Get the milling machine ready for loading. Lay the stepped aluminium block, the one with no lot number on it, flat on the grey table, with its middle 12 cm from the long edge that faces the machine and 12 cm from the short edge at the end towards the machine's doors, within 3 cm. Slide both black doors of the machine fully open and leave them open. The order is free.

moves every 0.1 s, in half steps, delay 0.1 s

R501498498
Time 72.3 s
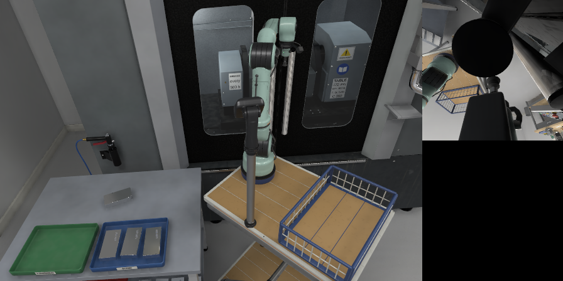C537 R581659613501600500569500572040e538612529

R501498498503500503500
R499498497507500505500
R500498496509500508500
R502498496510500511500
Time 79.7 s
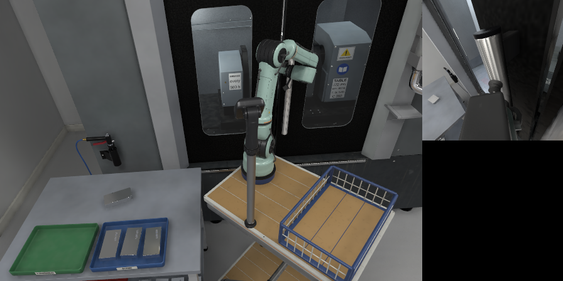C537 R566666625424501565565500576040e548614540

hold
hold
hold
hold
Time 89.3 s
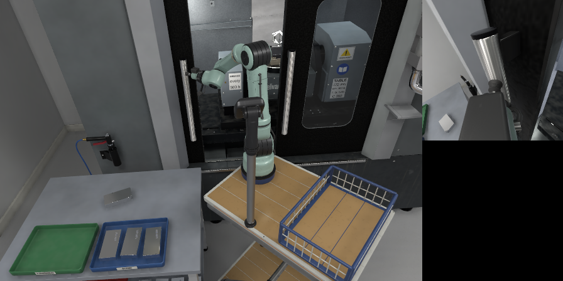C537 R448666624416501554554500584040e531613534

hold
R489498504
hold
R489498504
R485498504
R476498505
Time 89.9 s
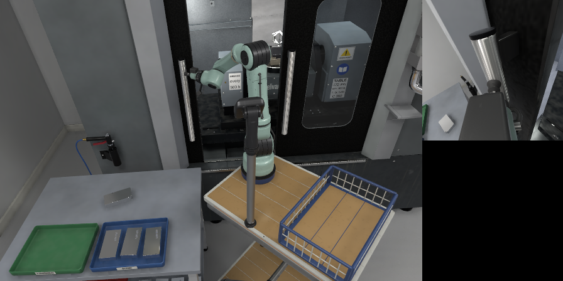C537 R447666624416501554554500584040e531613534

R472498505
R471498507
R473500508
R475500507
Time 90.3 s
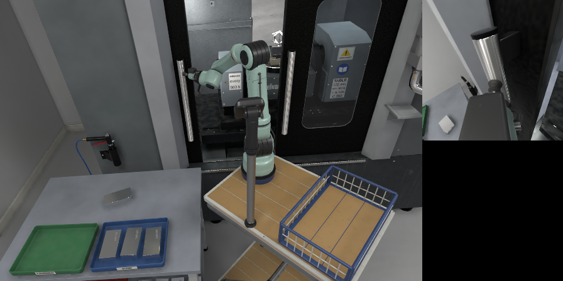C537 R444666624416501554554500584040e531613536

hold
hold
hold
hold
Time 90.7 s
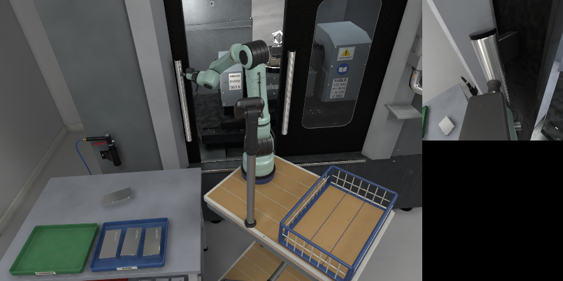C537 R442666624416501554554500584040e530613537

R485500504
R479500504
R474500504
R473500506
R474500508
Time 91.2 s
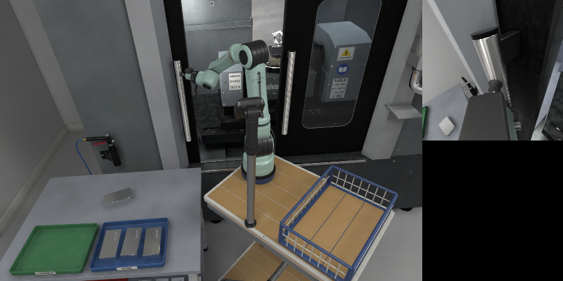C537 R440666623416501554554500584040e530613538

R475500507
R474500508
hold
hold
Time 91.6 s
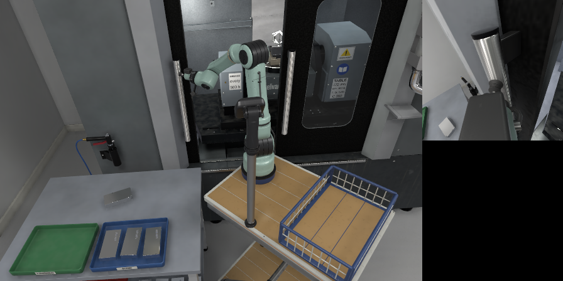C537 R439666623416501555555500584040e530613538

R484500497499494497500
R492502483497492497500
R495508463496486494500
R498514445493480490500
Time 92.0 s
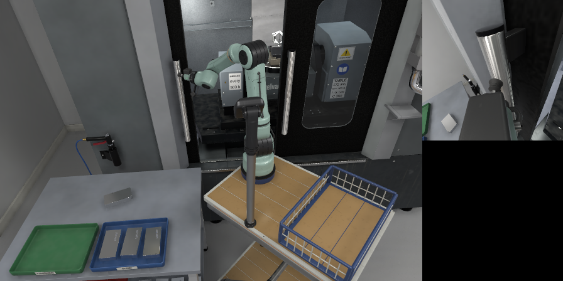C537 R438667619413505549549500587040e530613535

R495522432493476486500
R492528424492472483500
R488530427490470483500
R487530431490468483500
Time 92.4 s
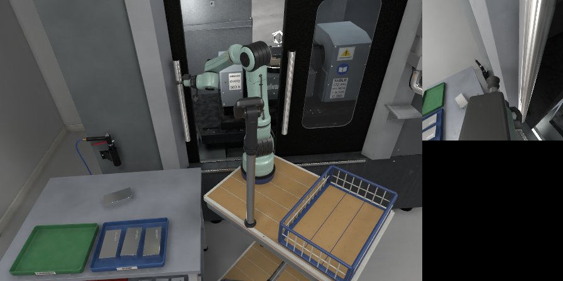C537 R436673604406518530531501595040e531612529

R485532434490470483500
R484532436491470481500
R483528438492470479500
R485526439494472480500
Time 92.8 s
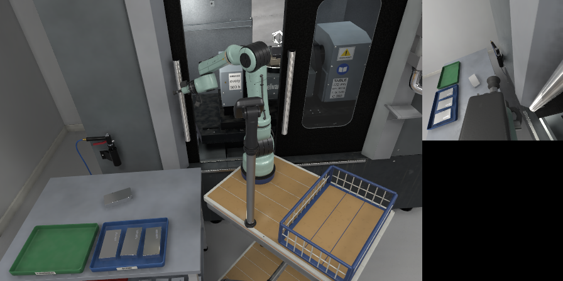C537 R433680590406533507509505600040e530612529

R486528442494472480500
R485530445494472478500
R483528449495472476500
R483528453495472476500
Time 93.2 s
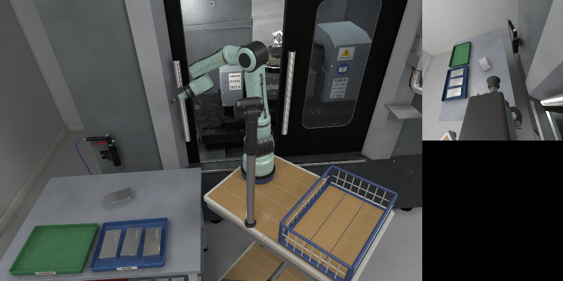C537 R429687578413548485488509599040e528613532

R482528457498474475500
R478528460498474475500e484506532
R475528463500474474500e479508539
R471528466502476475500
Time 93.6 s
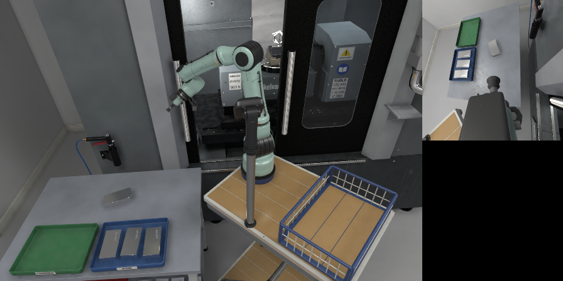C537 R424694570429563469471515595040e523614539

R466528463505478474500
R462530466506478472500
R456532465508478473500
R447536466511478474500
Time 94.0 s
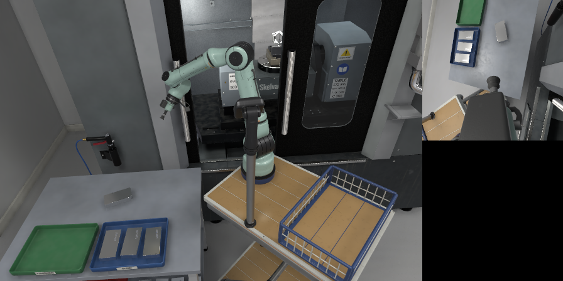C537 R416701563449577461458518589040e514617546

R437540464513480475500
R431542463515482476500
R423544462517484477500
R417546459518486479500
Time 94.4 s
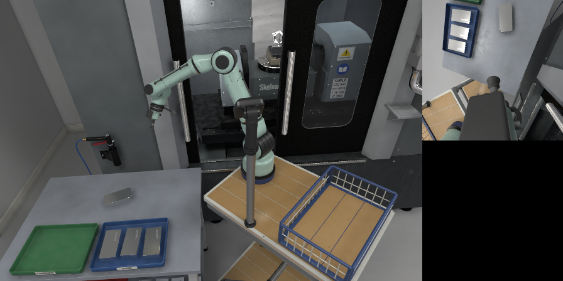C537 R400710555471589464449518584040e496625551

R417548459518488484500
R421550461517490486500
R425552463517492490500
R427556463517492492500
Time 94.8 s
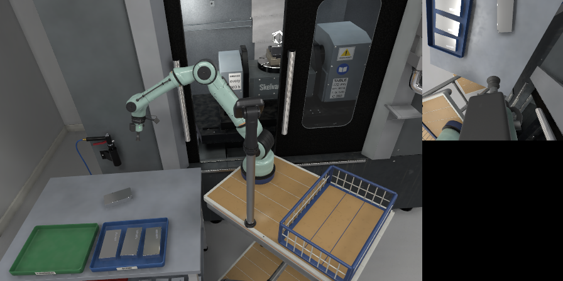C537 R382722547484595474444513582040e475636549

R431560463516494494500
R433566464514498493500
R435568463513498495500
R436572466514498497500
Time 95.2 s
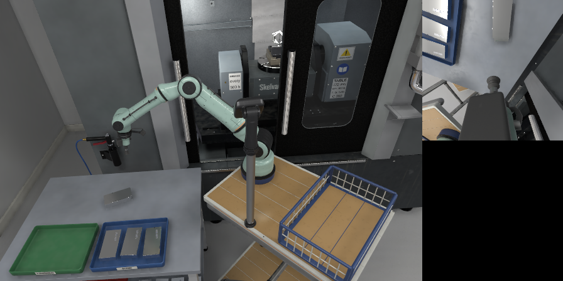C537 R366737539491598484442508581040e458651542

R440574467514500497500
R443578471512500499500
R447582477509502500500
R450586485509502500500
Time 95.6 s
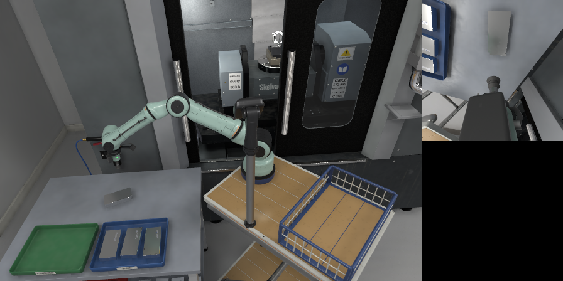C537 R353755532493600493442502581040e444669534

R457590488509502500500
R465590491508504501500
R473584497505504502500
R479576497504504502500
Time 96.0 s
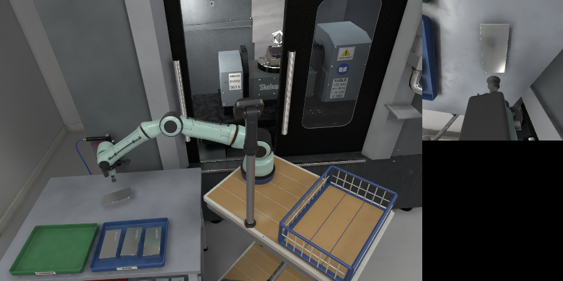C537 R344775530494600499444497583040e436690529

R487562499
R494550499502502501500
R497536501
R499526502502500501500
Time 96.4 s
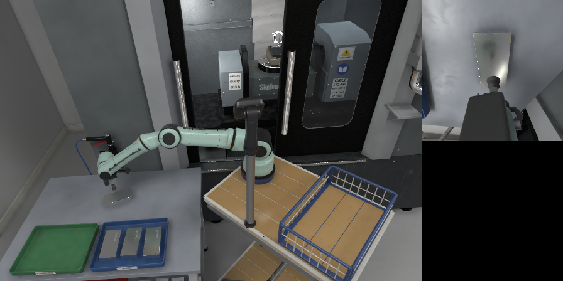C537 R342787530494600500445496584040e433701527

R500512500
R503502499
hold
hold
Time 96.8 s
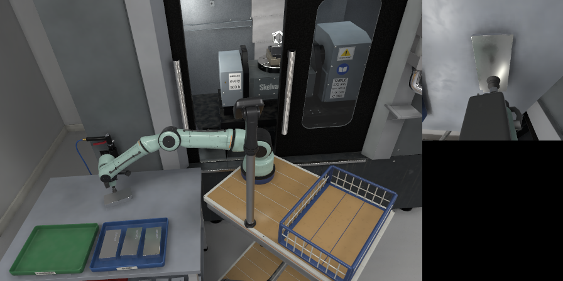C537 R342789530493600501445496583040e433703526

R502496501
hold
R502502501
R504510502
R506518501
R505524502
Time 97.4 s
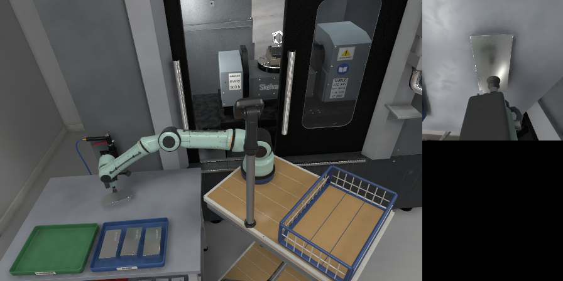C537 R342791531493600501445496583040e433704527

R505526502
R505526502
R505522502500500500460
R504518500
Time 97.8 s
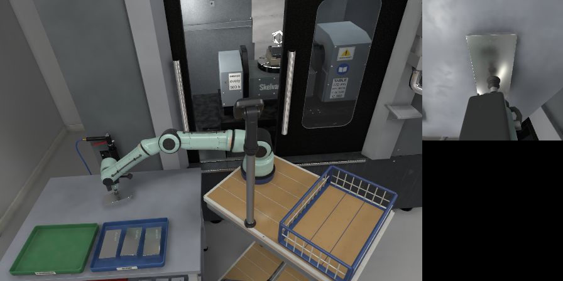C537 R343797531494600501445496583040e433708527

R503512499
R502510501
R502506501
R502506501
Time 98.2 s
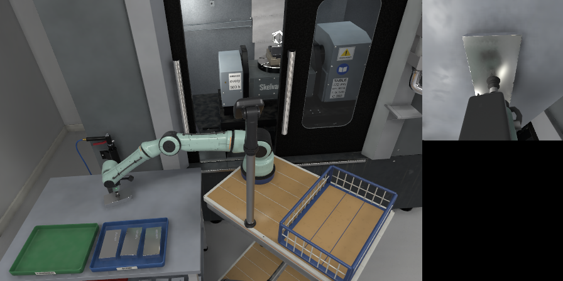C537 R343800531494600501445496584000e432711526

hold
hold
hold
hold
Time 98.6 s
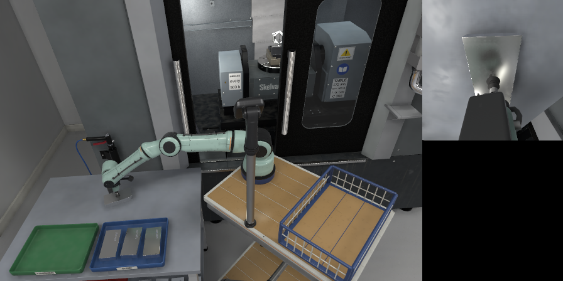C537 R343800531494600501445496584000e432711526

hold
hold
R504500502
R504496502
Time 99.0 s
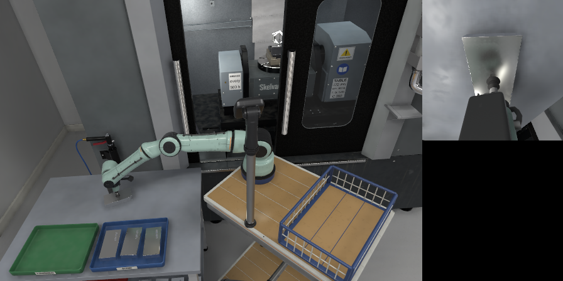C537 R343800531494600501445496584000e432711526

R502490501
R501486498
R501478498
R502474501
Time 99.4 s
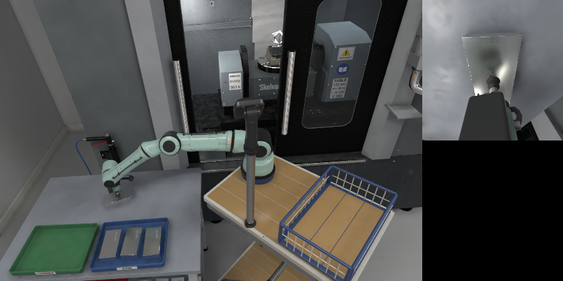C537 R343799531494600501445496583000e432709527

R505474502
R508470501
R510472502
R510476502
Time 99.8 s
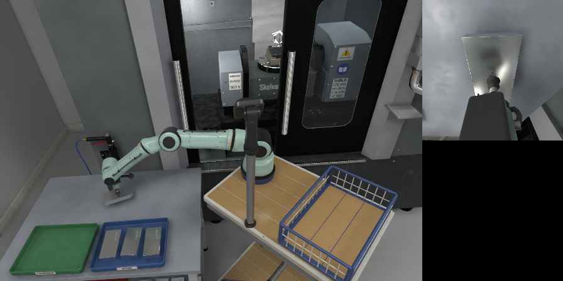C537 R344794532493600501445496583000e433703528

R508486501
R503488499
hold
hold
hold
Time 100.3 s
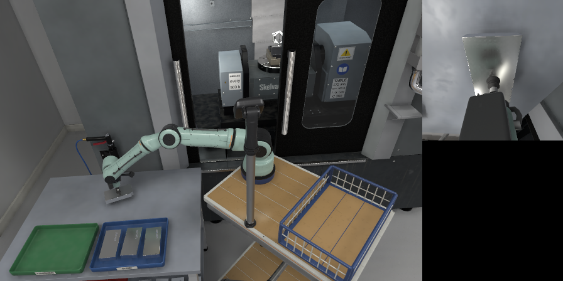C537 R345793532494600501445496583000e433701528

hold
R502492501
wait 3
R508490501
R514488502
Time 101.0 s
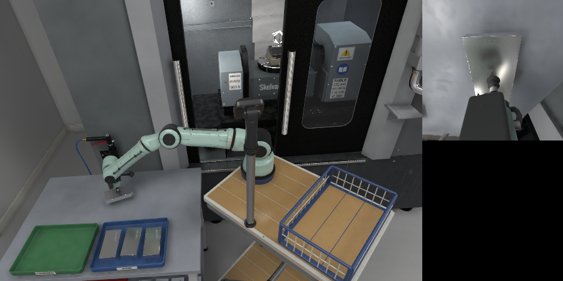C537 R346793532494600501445496583000e434700528

R518484504
R523482508
R530482511
R539480511
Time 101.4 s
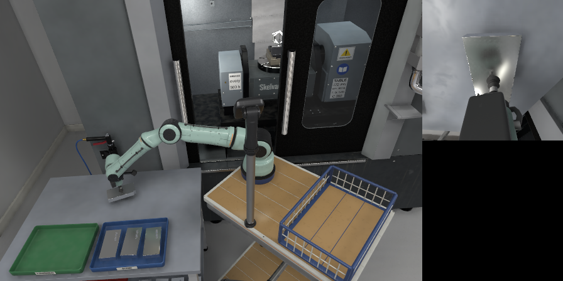C537 R350791534494600501445496583000e435695529

R545480511
R549480513
R559482515
R564482517
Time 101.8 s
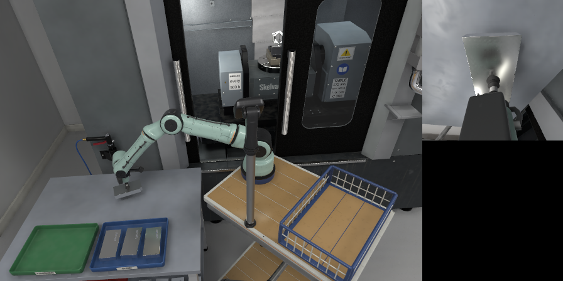C537 R361788537493600501445496583000e439680532

R567484521
R568486519
R566486518
R566486518
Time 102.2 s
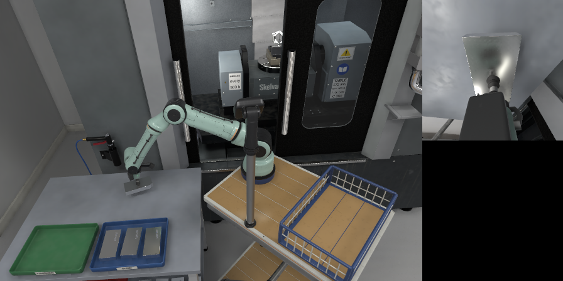C537 R376787541493600501445496583000e444669534

R566488518
R567490516
R566492518
R566494518
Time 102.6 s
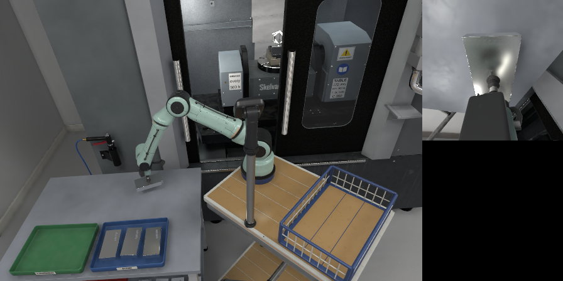C537 R389786545493600501445496583000e448662535

R564496517
R564494519
R564494519
R564496517
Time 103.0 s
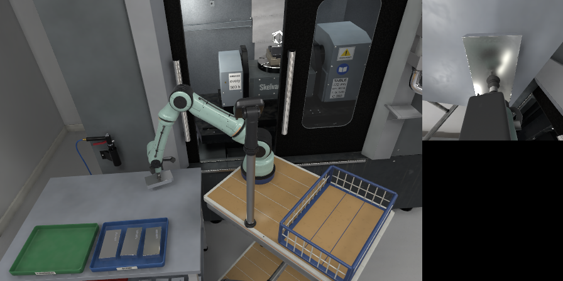C537 R404786550493600501445496583000e453655536

R564500517
R564504517
R562506514
R555506513
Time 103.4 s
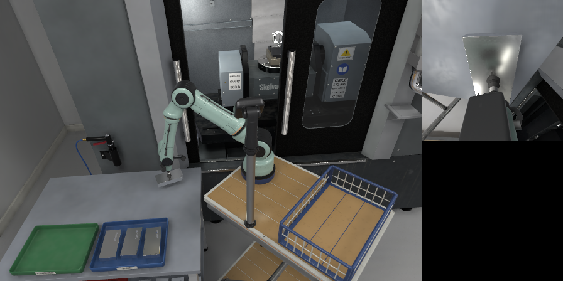C537 R418788554493600501445496583000e456652537

R547508512
R540512509
R534516506
R526516505
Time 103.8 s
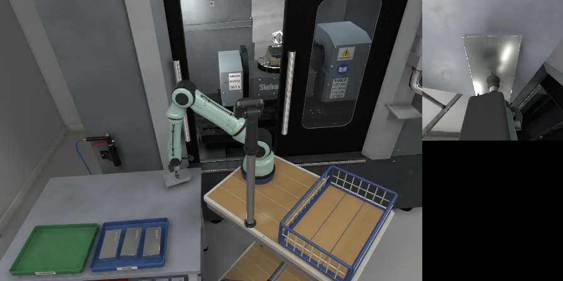C537 R427792556494600501445496583000e455653538

R516516503
R510516502
R505510502
R502506501
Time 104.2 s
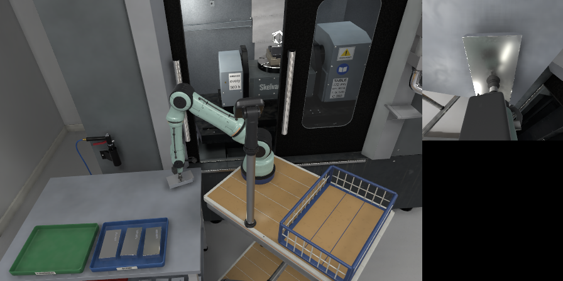C537 R429797557494600501445496583000e452657538

R501504498
R501504498
R500502500
R502502501
